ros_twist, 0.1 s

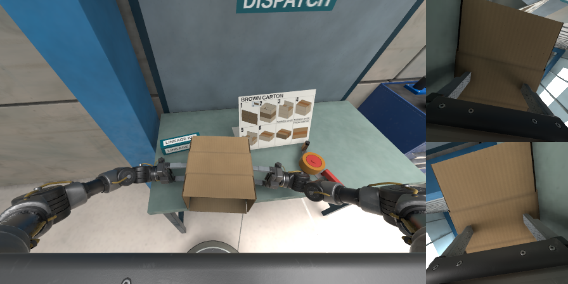R 450 -173 942, 15 99 0, -1 0 -100, 109. L 464 119 942, 6 -100 0, 0 0 100, 110. Base. Head 0 52. Camera 126 0 1588, 62 0 -78, 0 -100 0

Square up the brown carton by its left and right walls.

right_twist: {linear: {x: 0.000, y: 0.000, z: 0.065}, angular: {x: 0.04, y: 0.32, z: 0.00}}
right_gripper: {position: 0.109}
left_twist: {linear: {x: 0.000, y: 0.001, z: 0.061}, angular: {x: 0.00, y: 0.36, z: 0.00}}
left_gripper: {position: 0.110}
cmd_vel: {linear: {x: 0.000, y: 0.000}, angular: {z: 0.00}}
head: {pan: 0.00, tilt: 0.00}
